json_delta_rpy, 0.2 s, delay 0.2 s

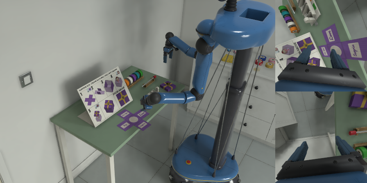R 572 -276 142, 0 0 -100, 0 100 0, 94. L 402 406 123, 61 -32 -73, -46 60 -65, 64. Base. Camera -446 1758 1356, 45 -68 -57, -83 -56 1

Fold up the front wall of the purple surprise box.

{"left": {"position": {"x": -27.5, "y": 16.7, "z": -8.8}, "rotation": {"roll": -3.6, "pitch": -2.9, "yaw": 4.5}, "grip": 0.60}}
